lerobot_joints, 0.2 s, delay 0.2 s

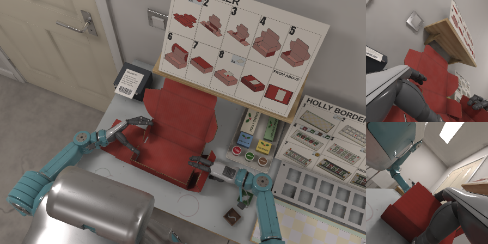R joints 31 44 -46 87 136 -62 -97, 397 -112 930, -2 71 -71, -2 71 71, 96, tips 16 -12 123, 21 104 125, 4 106 125. L joints -5 27 -10 98 128 -40 -31, 410 132 943, 5 -99 -12, -97 -2 -24, 96, tips 16 10 123, 21 -106 124, 4 -106 125. Torso joints 360. Base. Camera 24 -215 2281, 35 17 -92, 44 -90 0
{"right_j1.pos": 30.8, "right_j2.pos": 44.2, "right_j3.pos": -45.6, "right_j4.pos": 87.4, "right_j5.pos": 135.8, "right_j6.pos": -61.5, "right_j7.pos": -97.1, "right_grip.pos": 100, "right_thumb_x.pos": 15.6, "right_thumb_y.pos": -12.1, "right_thumb_z.pos": 122.9, "right_index_x.pos": 20.9, "right_index_y.pos": 104.4, "right_index_z.pos": 124.7, "right_middle_x.pos": 4.1, "right_middle_y.pos": 106.3, "right_middle_z.pos": 125.4, "left_j1.pos": -4.8, "left_j2.pos": 27.1, "left_j3.pos": -10.4, "left_j4.pos": 97.8, "left_j5.pos": 128.3, "left_j6.pos": -39.6, "left_j7.pos": -30.7, "left_grip.pos": 100, "left_thumb_x.pos": 16.0, "left_thumb_y.pos": 10.2, "left_thumb_z.pos": 123.3, "left_index_x.pos": 20.8, "left_index_y.pos": -105.9, "left_index_z.pos": 124.1, "left_middle_x.pos": 3.8, "left_middle_y.pos": -106.2, "left_middle_z.pos": 125.1, "t1.pos": 360.5, "forward.pos": 0.0, "left.pos": 0.0, "turn_left.pos": 0.0}

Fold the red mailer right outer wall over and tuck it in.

{"right_j1.pos": 30.8, "right_j2.pos": 44.2, "right_j3.pos": -45.6, "right_j4.pos": 87.4, "right_j5.pos": 135.8, "right_j6.pos": -61.5, "right_j7.pos": -97.1, "right_grip.pos": 100, "right_thumb_x.pos": 15.4, "right_thumb_y.pos": -12.4, "right_thumb_z.pos": 123.5, "right_index_x.pos": 21.0, "right_index_y.pos": 106.0, "right_index_z.pos": 123.7, "right_middle_x.pos": 4.2, "right_middle_y.pos": 105.7, "right_middle_z.pos": 125.5, "left_j1.pos": -4.8, "left_j2.pos": 26.9, "left_j3.pos": -10.3, "left_j4.pos": 97.4, "left_j5.pos": 128.4, "left_j6.pos": -39.9, "left_j7.pos": -31.2, "left_grip.pos": 100, "left_thumb_x.pos": 12.4, "left_thumb_y.pos": 13.3, "left_thumb_z.pos": 121.4, "left_index_x.pos": 20.7, "left_index_y.pos": -105.4, "left_index_z.pos": 124.4, "left_middle_x.pos": 3.9, "left_middle_y.pos": -106.2, "left_middle_z.pos": 125.4, "t1.pos": 360.4, "forward.pos": -0.1, "left.pos": 0.0, "turn_left.pos": 0.0}
